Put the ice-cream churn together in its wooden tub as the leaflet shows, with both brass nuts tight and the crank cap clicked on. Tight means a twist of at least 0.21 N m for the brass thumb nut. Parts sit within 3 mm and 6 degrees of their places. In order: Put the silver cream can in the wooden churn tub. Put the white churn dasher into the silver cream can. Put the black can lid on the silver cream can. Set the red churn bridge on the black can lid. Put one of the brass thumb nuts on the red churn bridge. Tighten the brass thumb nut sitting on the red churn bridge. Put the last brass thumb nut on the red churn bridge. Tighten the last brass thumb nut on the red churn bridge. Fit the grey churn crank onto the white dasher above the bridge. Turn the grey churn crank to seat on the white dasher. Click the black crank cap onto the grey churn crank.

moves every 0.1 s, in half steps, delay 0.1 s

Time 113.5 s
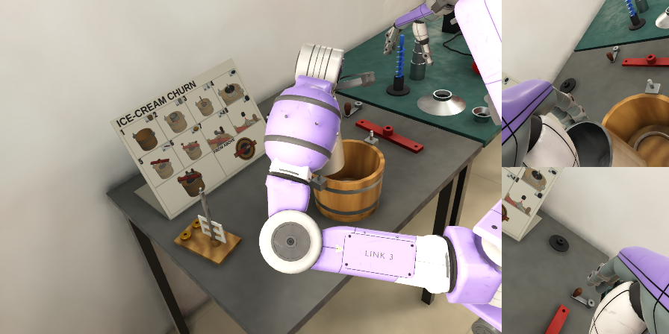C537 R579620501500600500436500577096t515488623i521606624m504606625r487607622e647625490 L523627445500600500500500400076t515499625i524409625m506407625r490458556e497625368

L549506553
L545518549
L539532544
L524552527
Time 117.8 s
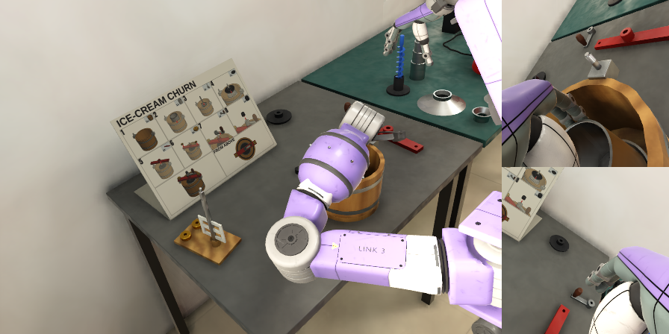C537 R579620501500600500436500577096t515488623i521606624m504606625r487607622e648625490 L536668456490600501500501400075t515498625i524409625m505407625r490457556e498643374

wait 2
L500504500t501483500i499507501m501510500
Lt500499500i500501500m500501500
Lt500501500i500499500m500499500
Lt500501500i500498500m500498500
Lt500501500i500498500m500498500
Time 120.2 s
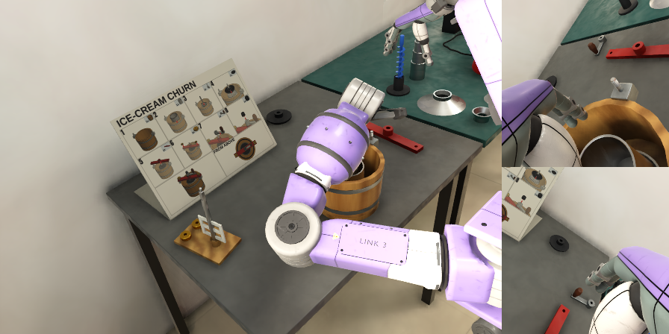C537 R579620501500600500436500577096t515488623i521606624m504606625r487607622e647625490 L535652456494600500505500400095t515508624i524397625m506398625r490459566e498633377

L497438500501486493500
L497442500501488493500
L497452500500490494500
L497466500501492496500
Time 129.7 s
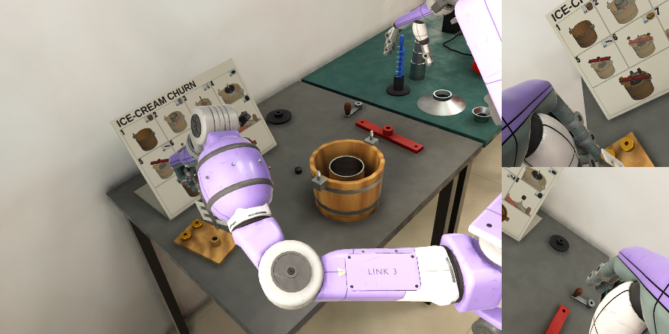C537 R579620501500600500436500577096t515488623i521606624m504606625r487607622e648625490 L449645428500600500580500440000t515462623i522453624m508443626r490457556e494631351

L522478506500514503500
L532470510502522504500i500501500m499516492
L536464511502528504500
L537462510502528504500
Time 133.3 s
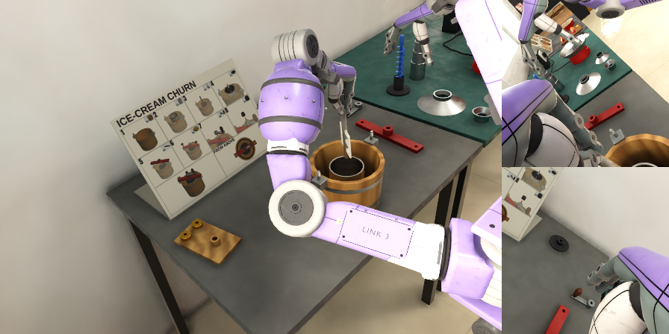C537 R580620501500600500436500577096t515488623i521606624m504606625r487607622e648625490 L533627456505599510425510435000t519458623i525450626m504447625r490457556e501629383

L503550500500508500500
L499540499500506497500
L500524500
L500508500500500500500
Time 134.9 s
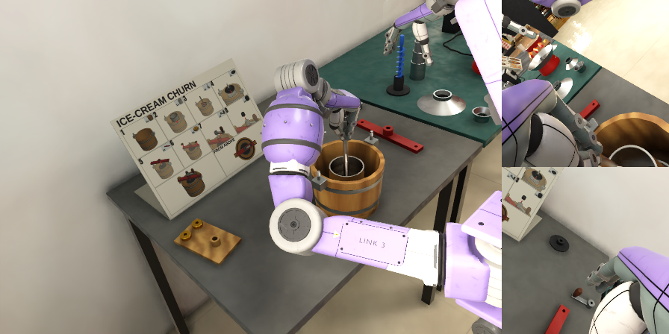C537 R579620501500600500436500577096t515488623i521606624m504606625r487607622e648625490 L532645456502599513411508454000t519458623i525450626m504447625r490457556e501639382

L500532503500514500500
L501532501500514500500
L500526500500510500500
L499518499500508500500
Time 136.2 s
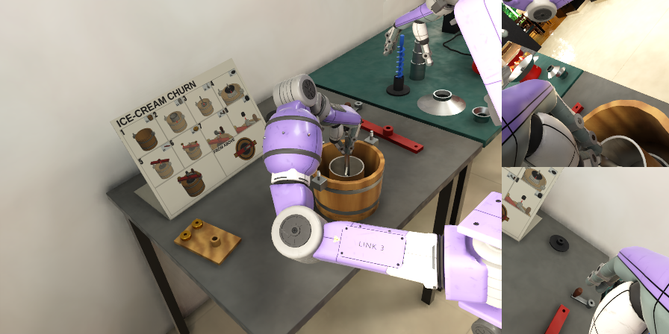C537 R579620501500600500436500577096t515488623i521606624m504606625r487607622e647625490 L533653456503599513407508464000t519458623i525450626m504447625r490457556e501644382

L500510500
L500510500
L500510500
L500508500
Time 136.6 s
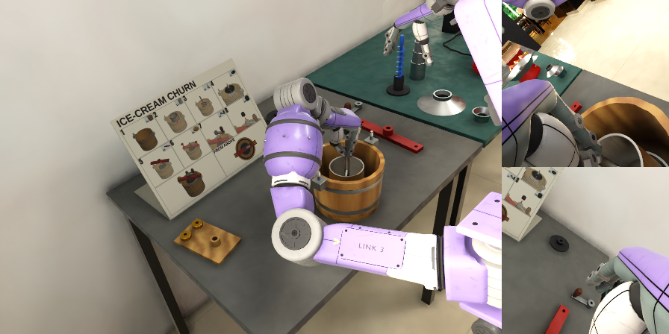C537 R579620501500600500436500577096t515488623i521606624m504606625r487607622e647625490 L533655456503599513407508464000t519458623i525450626m504447625r490457556e501645382

L500508500
hold
L501508501
hold
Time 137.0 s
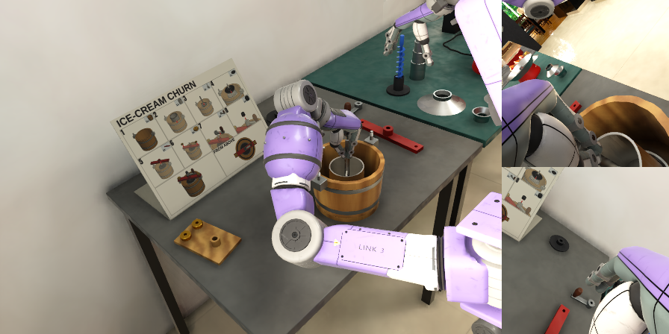C537 R580620501500600500436500577096t515488623i521606624m504606625r487607622e647625490 L533655456503599513407508464000t519458623i525450626m504447625r490457556e501646382

L500508500
hold
Lm501510495
L500506500t497494497i498502499m501504497r500501502
L500502500t496509501i500489501m501490500r501503506
Lt496519502i500480500m501484500r500501507
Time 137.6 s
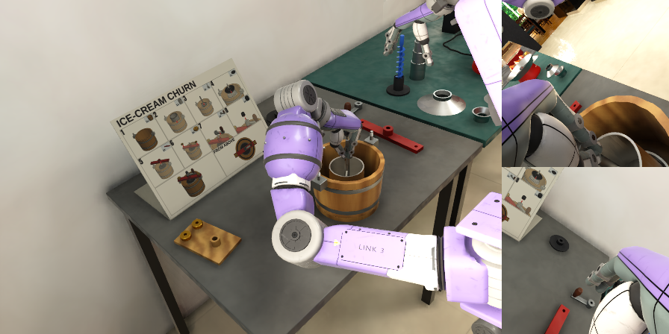C537 R580620501500600500436500577096t515488623i521606624m504606625r487607622e647625490 L533655456503599513407508464000t519458622i525449626m505446625r490457557e501646382

Lt497521502i500481500m501482500r500502507
Lt499514501i499484498m502486499r500501505
Li498490497m502491499
Li497494498m502495500
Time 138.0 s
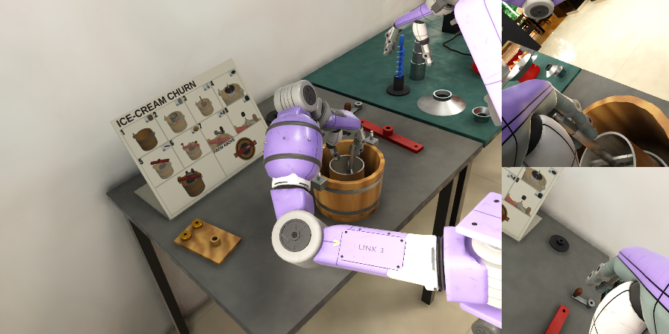C537 R579620501500600500436500577096t515488623i521606624m504606625r487607622e647625490 L533656456503599513407508464037t515478624i526426625m505426625r490460565e501646382

Li496496499m502497500
Li495499500m503499501
Li495502500m502500501
Li496503500m503501501
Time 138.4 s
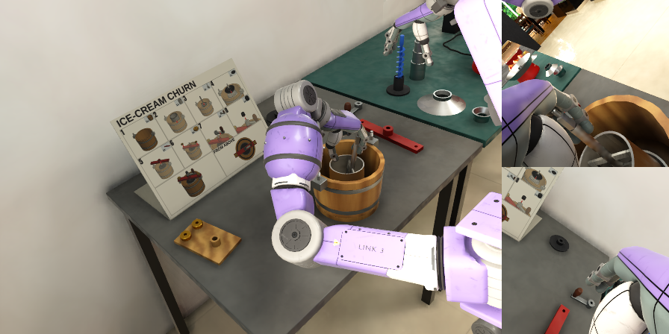C537 R579620501500600500436500577096t515488623i521606624m504606625r487607622e647625490 L533656456503599513407508464042t515479624i524421624m506424625r490460566e501646382

Li500505501m500503500
Lm499503500
L500500500i501503501m499503500
Li502502500m499502500
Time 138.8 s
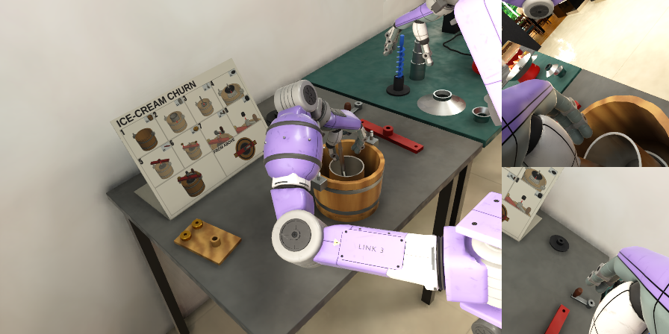C537 R579620501500600500436500577096t515488623i521606624m504606625r487607622e647625490 L533656456503599513407508464038t515479624i522426625m507426625r490460566e501646382

Li502501500
L500498500
L500488500
L500474500
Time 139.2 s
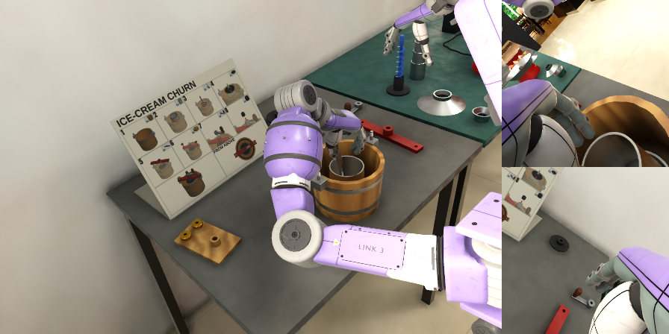C537 R579620501500600500436500577096t515488623i521606624m504606625r487607622e647625490 L533655456503599513407508464037t515479624i524428625m506428625r490460566e501645382

L499460501
L497450500
L497446500497496500500
L497444500496492502500
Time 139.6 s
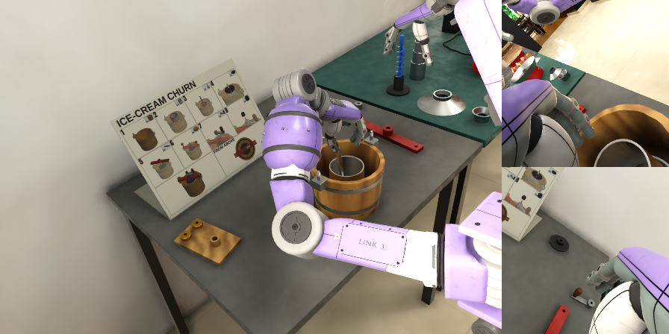C537 R579620501500600500436500577096t515488623i521606624m504606625r487607622e647625490 L533646456503599512407508463037t515479624i524428625m506428625r490460566e502639385

L497454500493482502500
L497464500490474502500e498464493
L496472499489470501500e498466496
L494478497489470501500
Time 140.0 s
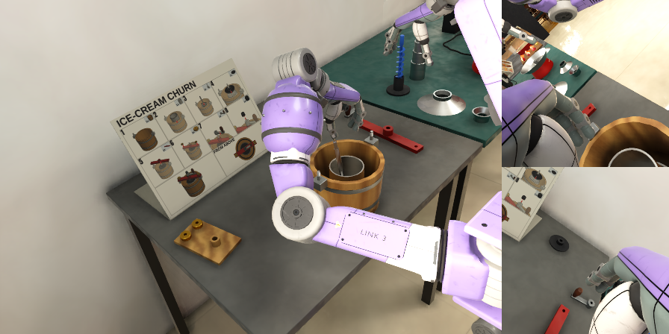C537 R579620501500600500436500577096t515488623i521606624m504606625r487607622e647625490 L532637456501600507414504450037t515479624i524428625m506428625r490460566e502632385

L494484500490474502500
L497488500493482502500
L500494500496492499500
hold
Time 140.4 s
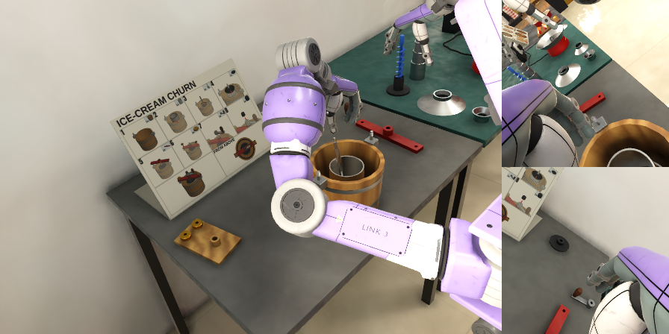C537 R580620501500600500436500577096t515488623i521606624m504606625r487607622e647625490 L531634456500600500423500436037t515479624i524428625m506428625r490460566e502629385

L500500500500500500500
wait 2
Rr500499500
Ri501500500m501500500r500480501
Ri502500500m502500500r501448487
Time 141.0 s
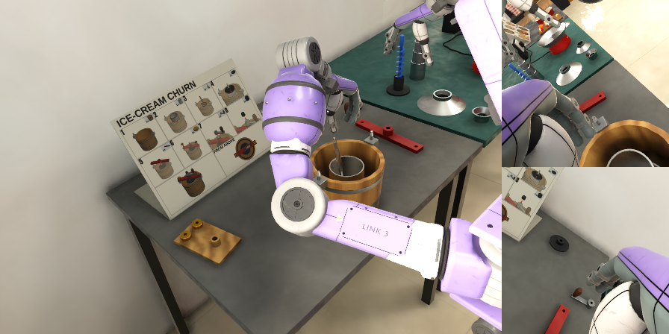C537 R579620501500600500436500577096t515488623i521606624m504606625r487602622e647625490 L531634456500600500423500436037t515479624i524428625m506428625r490460566e502629385

Ri502500500r502437457
Rr502458447
Rr502486461
Rr501498486
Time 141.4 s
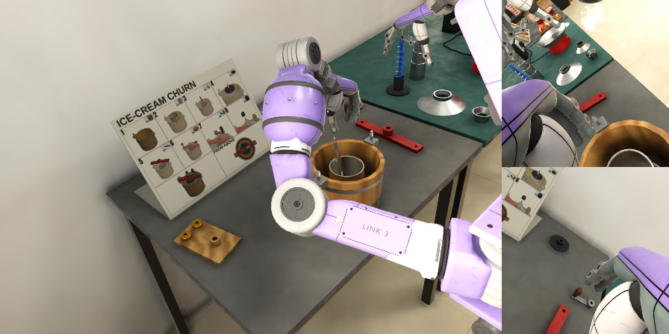C537 R579620501500600500436500577096t515488623i523606624m506606625r490540572e647625490 L531634456500600500423500436037t515479624i524428625m506428625r490460566e502629385

Rr500500495
R497502500t500503501i501494501m500497500 L497500500
R487506505t500508501i500489501m500492500e500496500 L487500494501496496500
R474514511t500512501i500486501m500488500e501490499 L475500486504492490500
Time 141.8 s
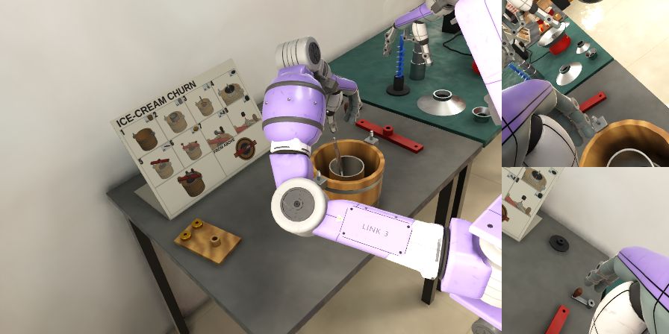C537 R578621501500600500436500577095t515491624i524599625m506603625r490540567e647625490 L530634455501600500424501435037t515479624i524428625m506428625r490460566e502630384

R455522516t500512500i500488500m500488500e493484499 L461500478506490484500
R439528520t500511500i500496500m500488500 L451500471509488481500
R435536524t500505500i500496500m500495500 L445504469508486480500
R433538526t500505500i500497500m501495500e473494500 L445500469508486480500
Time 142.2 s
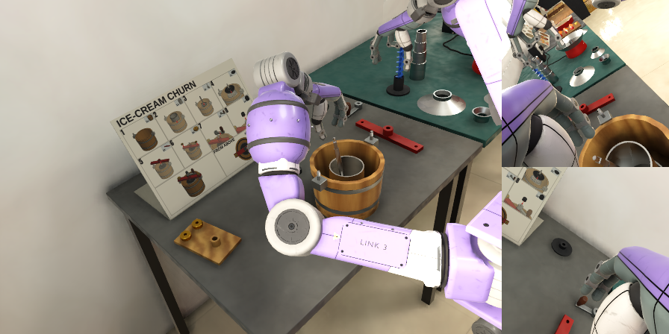C537 R567627505500600500436500577069t515505624i523589626m506589625r490540567e642624490 L521634450514599506431514429037t515479624i524428625m506428625r490460566e498635375

R436538526t500506500i500498500m500499500r500500499e471490496 L446500470510486480500
R437534524t500515500i500494500m500494500r500500497 L449500467510488480500
R435538524t500503500i500499500m500498500r500500499 L448504468510488480500
R438542527t500497500r500500501 L448508471511488483500
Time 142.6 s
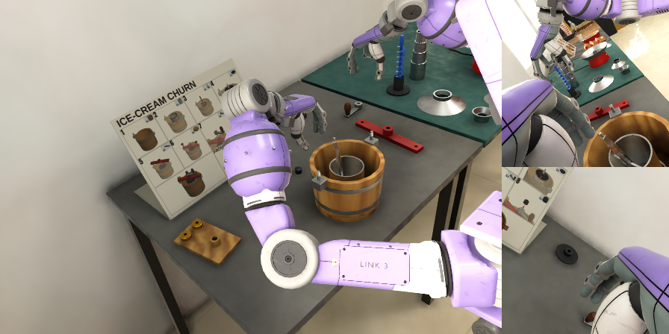C537 R553635511500600500436501577054t515515624i523584626m506584625r490540565e634623489 L510634443527595516441529425037t515479624i524428625m506428625r490460566e495640364

R443544527 L449510473512488481500
R450546525 L455514475512490481500e498524455
R452552526 L455522478512490481500
R453556528 L455528481513490482500
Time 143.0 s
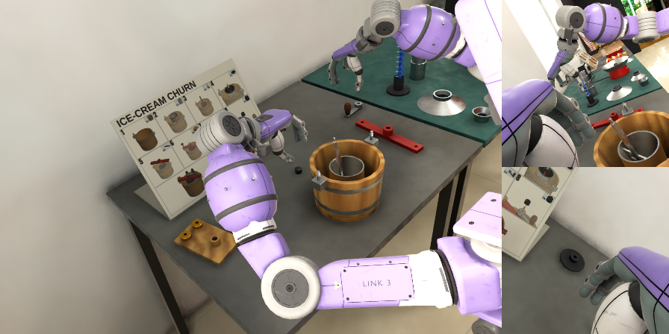C537 R541646517500600500436501577062t515509624i523585626m506585625r490540566e626627487 L499637438540587528454545424037t515479624i524427625m506428625r490460566e495646355

R457558529 L457534482515492481500
R462558530 L460536485513492482500
R466560531 L464538486515492484500
R468562533 L465542487515494484500
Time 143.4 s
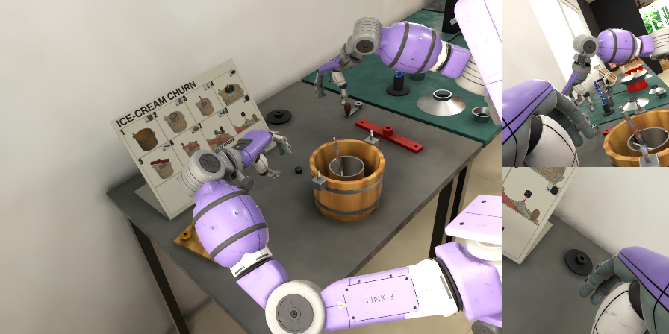C537 R533657523500600500436500577062t515509624i523585626m506585625r490540566e618631485 L492644436547579539464557426037t515479624i524427625m506428625r490460566e496653348

R468562533 L464546489515494484500
R466558531 L466544493516494485500
R473548527 L471536493514496488500
R481532518 L481524494508498491500
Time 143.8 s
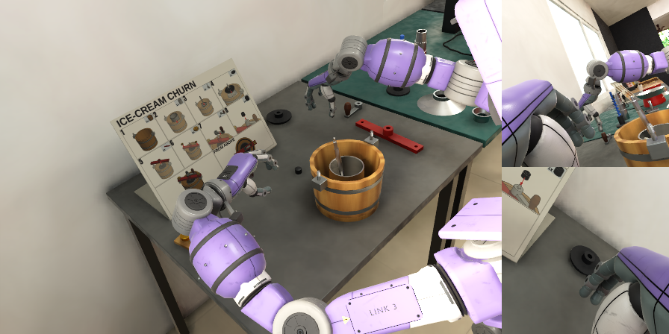C537 R527669529500600500436501577062t515509624i523585626m506585625r490540566e610635482 L485652434554569549474569432037t515479624i524428625m506428625r490460566e498660346

R489516509 L491512498504498496500
L497506500
hold
hold
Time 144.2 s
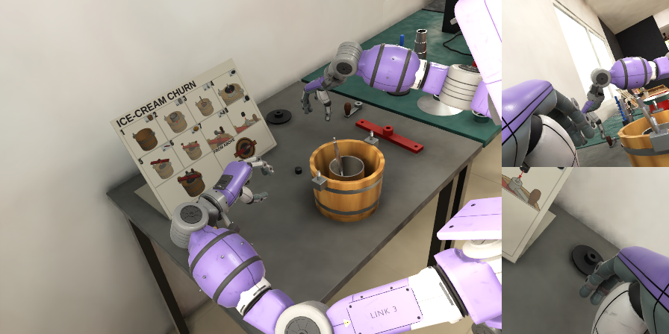C537 R525671531500600500436500577062t515509624i523585626m506585625r490540566e608636481 L484654434555567551476571433037t515479624i524428625m506428625r490460566e498662346

B501500500
B508500500
B521500500
B535500500
B548500499
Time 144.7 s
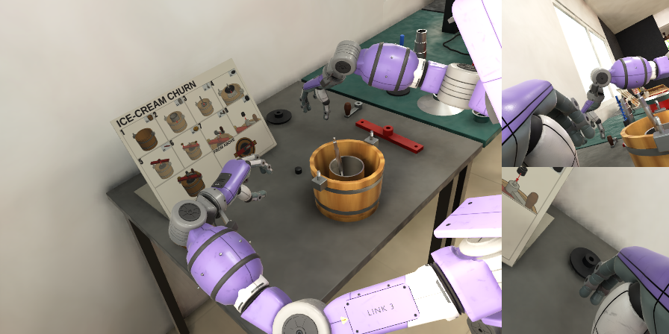C537 R520671536500600500436499577062t515509624i523585626m506585625r490540566e604636487 L479653439554567551476571433037t515479624i524428625m506428625r490460566e493662352

B556500499
B560500499
B560500500
B555500500
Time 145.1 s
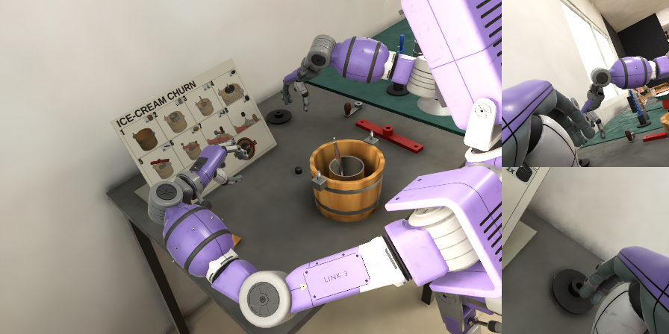C537 R505671556500600500436500577062t515509624i523585626m506585625r490540566e588636506 L463654459555567550476570433037t515479624i524428625m506428625r490460566e477662372

B546500499
B534500499
B520500500
hold
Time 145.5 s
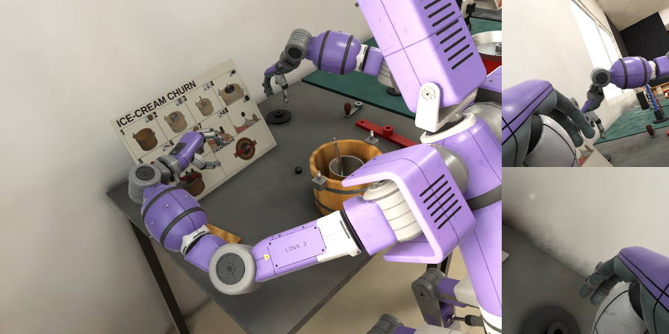C537 R495672568500600500436500577062t515509624i523585626m506585625r490540566e578636518 L453654472555567550475570433037t515479624i524428625m506428625r490460566e467662384

hold
hold
hold
hold
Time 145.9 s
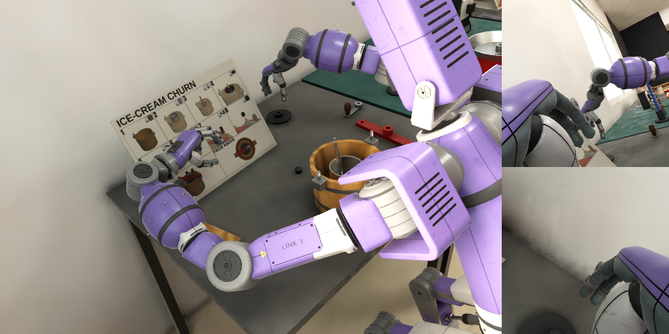C537 R495671568500600500436500577062t515509624i523585626m506585625r490540566e578636518 L453654471555567550475570433037t515479624i524428625m506428625r490460566e467662384

hold
hold
R501506499t500504500i500496500m500495500
R501514499t500505500
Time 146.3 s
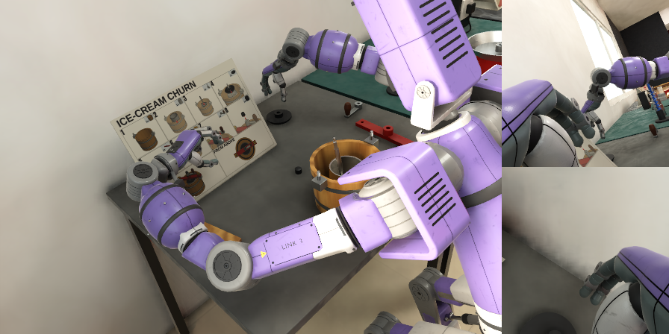C537 R495672568500600500436500577058t515510624i523583626m506583625r490540566e578636518 L453654471555567550475570433037t515479624i524428625m506428625r490460566e467662384

R503524497t500505500i500496500m500495500
R501530496t500504500i500495500m500496500
R501532496t500504500i500498500r500500499
R500530497t501515498i500492499m500492498r500500497
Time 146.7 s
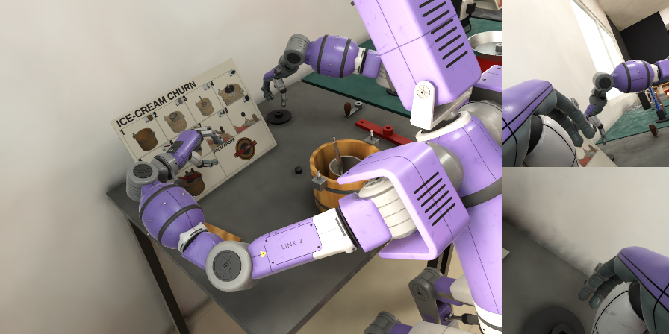C537 R495677567500600500436500577049t515515624i523579626m506578625r490540566e580639519 L453654471555567550475570433037t515479624i524428625m506428625r490460566e467662384

R503530497t500501500i500499500m500499500r501500500
R504530496m500501500r500500501
R503530497
R500530500
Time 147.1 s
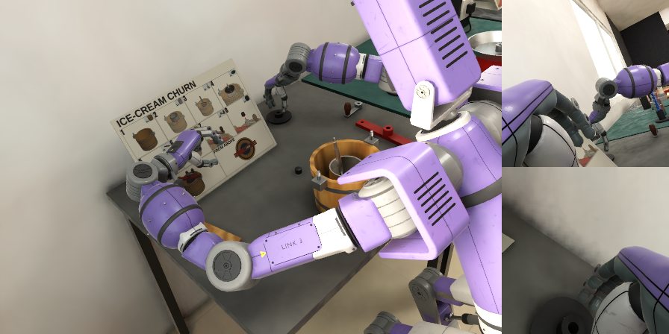C537 R496685566500600500436500577046t515516624i523578626m506577625r490540566e581643520 L453654471555567550475570433037t515479624i524428625m506428625r490460566e467662384

R500524500
R500516500
R500510500
hold
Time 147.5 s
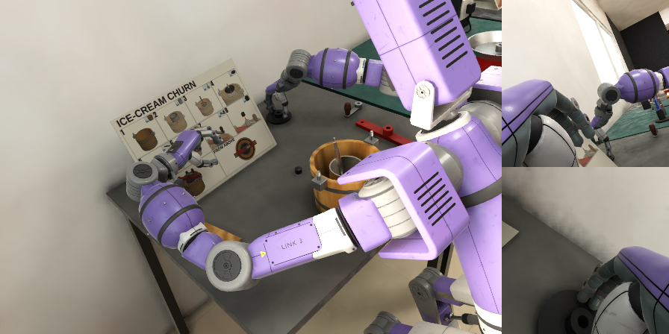C537 R496688567500600500436500577046t515516624i523578626m506577625r490540566e581645519 L453654471555567550475570433037t515479624i524428625m506428625r490460566e467662384

hold
R500500500
Rt500503500i500497500m500498500
Rt500509500i500491500m500492500
Rt500512500i500488500m500488500
Rt500505500i500495500m500495500
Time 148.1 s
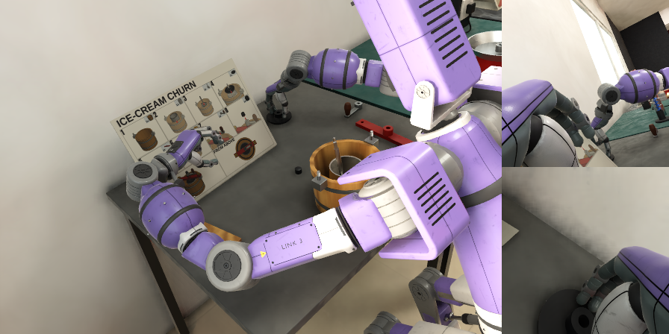C537 R496688566500600500436500577032t515523624i523570626m506570625r490540566e581645519 L453654471555567550475570433037t515479624i524428625m506428625r490460566e467662384

Rt501517496i499492498m500493498r500500498
Rt503532488i498484495m499486494r500500497
Rt505541481i498478492m499480491
Rt505537483r500500497
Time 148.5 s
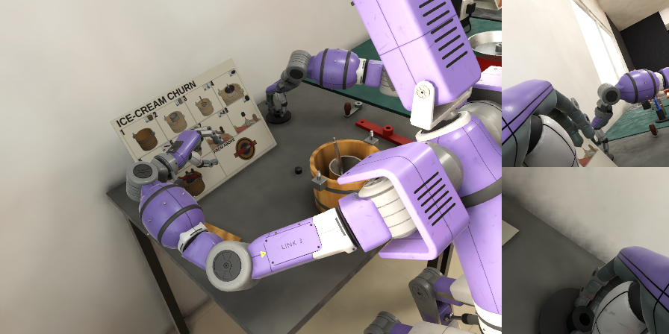C537 R496688567500600500436500577021t515530623i524566625m506567624r490540564e581645519 L453654471555567550475570433037t515479624i524428625m506428625r490460566e467662384

Rt504535484m500481492r500500497
Rt504531487i496482494m500484494
Rt504527489i496486495m500487495r500501497
Rt504522492i497488497m499489496
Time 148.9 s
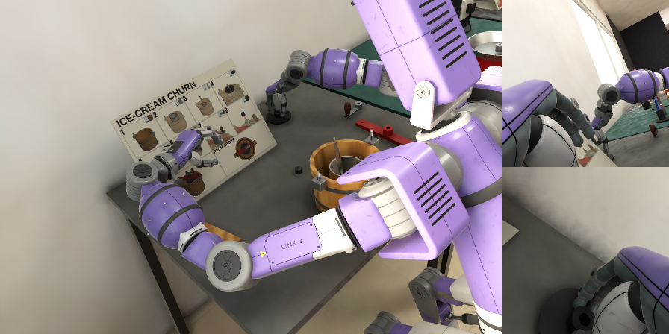C537 R496688566500600500436500577021t514530624i524566625m506567625r490541560e581645519 L453654471555567550475570433037t515479624i524428625m506428625r490460566e467662384

Rt504518494i498490497m499491497r500501497
R500498500t503515496i499492498m500492498r500501497
R500494500t503513496m500493498
R500486500r500501498
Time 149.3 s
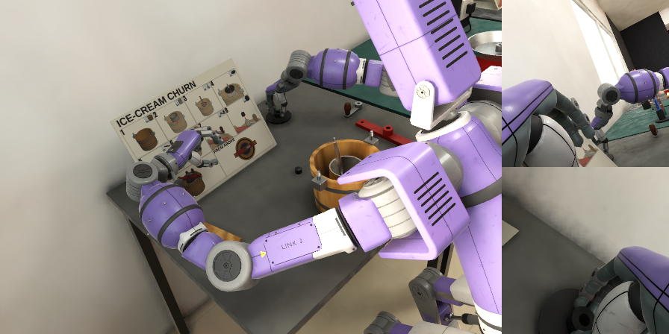C537 R496687566500600500436500577023t515529624i524566625m506567625r490542557e581645519 L453654471555567550475570433037t515479624i524428625m506428625r490460566e467662384

R501476499t502513496i498493498r500501499
R501468496t502515496i498492498
R504464493t502518495i498490497m500491497r500501500
R508466491t502520494i499489497m500490496
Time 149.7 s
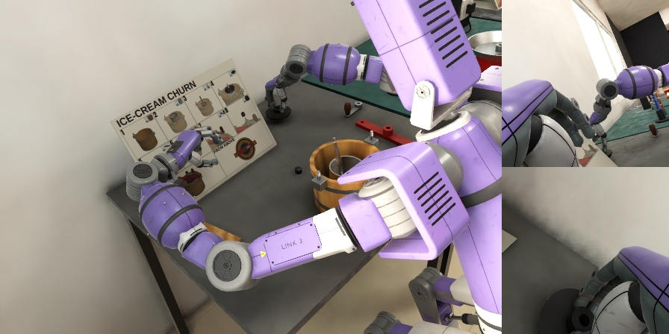C537 R496681566500600500436500577023t516529624i523566625m506566625r490543556e582642520 L453654471555567550475570433037t515479624i524428625m506428625r490460566e467662384

R509468487
R509472487m500491496
R509472487t502519494
R509470487
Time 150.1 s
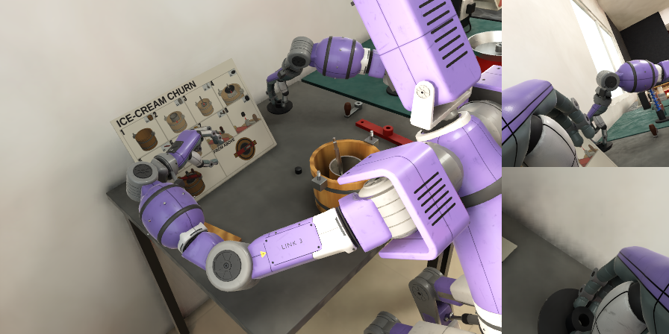C537 R498674563500600500436500577022t516529624i524566625m506566625r490543556e585639522 L453654471555567550475570433037t515479624i524428625m506428625r490460566e467662384

R508474488
R507482493
R506492497
hold
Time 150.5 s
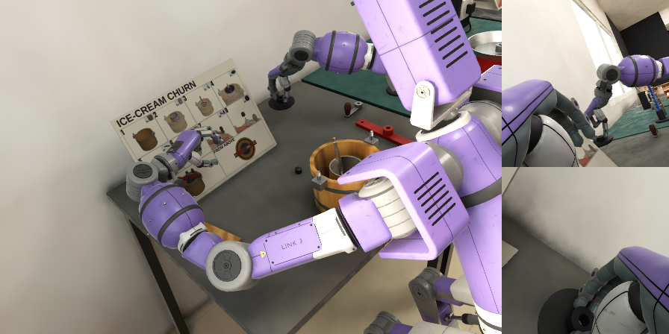C537 R500671561500600500436500577022t516529624i524566625m506566624r490543556e587638522 L453654471555567550475570433037t515479624i524428625m506428625r490460566e467662384

R500500500
hold
B499500500
B492500500
B479500500
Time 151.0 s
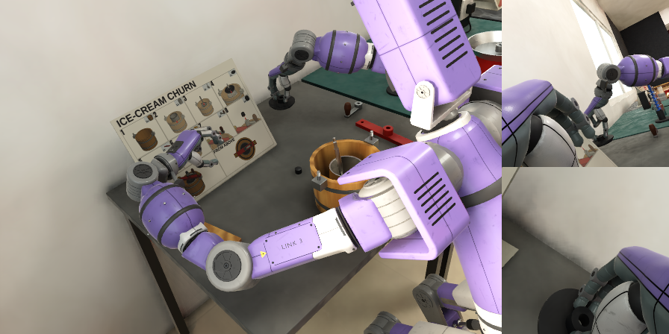C537 R500671561500600500436500577022t516529624i524566625m506566624r490543556e587638522 L454654471555567550476570433037t515479624i524427625m506428625r490460566e468662383

B464500500
B452500500
B444500501
B440500501
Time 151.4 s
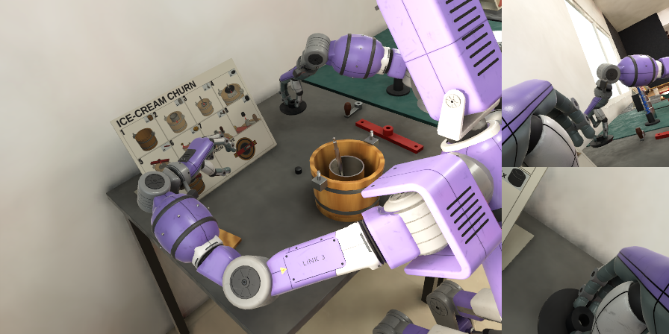C537 R514671544500600500436500577022t516529624i524566625m506566624r490543556e599638507 L467654454555567550476570433037t515479624i524428625m506428625r490460566e480662369

B439500500
B444500500
B454500500
B467500500
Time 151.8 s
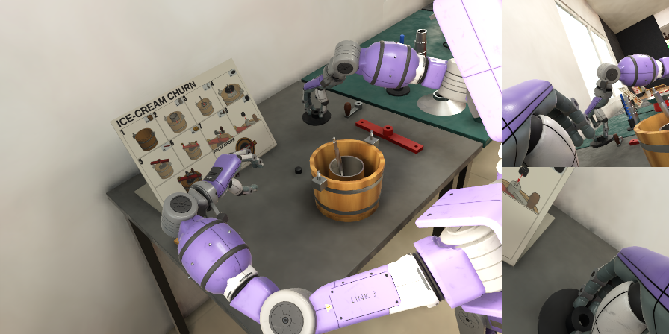C537 R527670527500600500436499577022t516529624i524566625m506566624r490543556e614638489 L481653437555567551475571434037t515479624i524428625m506428625r490460566e495662350

B480500500
hold
hold
hold
